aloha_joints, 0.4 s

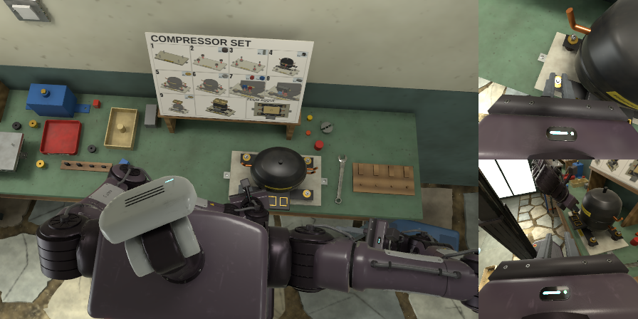R joints 21 110 -97 107 6 67 -157, 175 -368 190, 19 90 -40, 98 -21 0, 24. L joints 39 0 -111 88 20 -98 -79, 328 -103 58, 63 17 -76, 25 -97 -1, 12. Torso joints 881. Base. Camera -10 -103 1339, 32 2 -95, 5 -100 0
[0.682, -0.006, -1.932, 1.534, 0.356, -1.710, -1.377, 0.11, 0.375, 1.926, -1.696, 1.873, 0.105, 1.165, -2.747, 0.22, 0.881, 0.000, 0.000, 0.000]

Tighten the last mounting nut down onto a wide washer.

[0.740, 0.080, -1.980, 1.643, 0.289, -1.570, -1.444, 0.00, 0.375, 1.925, -1.697, 1.871, 0.106, 1.166, -2.746, 0.22, 0.881, 0.000, 0.000, 0.000]
